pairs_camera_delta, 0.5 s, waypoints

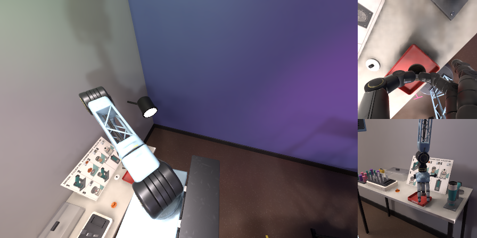R -406 426 1184, 0 68 73, 95 -22 21, 4, tips 0 -16 158, 30 93 177, 0 12 160, -30 93 177. Camera 1234, 0 -68 -73

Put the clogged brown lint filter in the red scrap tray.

position x=-1 y=+24 z=+25 rotation rx=+0.2 ry=+0.2 rz=-0.1 grip=-4 thumb thumb_x=+0 thumb_y=+6 thumb_z=-3 index index_x=+0 index_y=+1 index_z=+0 middle middle_x=+0 middle_y=-10 middle_z=-5 ring ring_x=+0 ring_y=+0 ring_z=+0
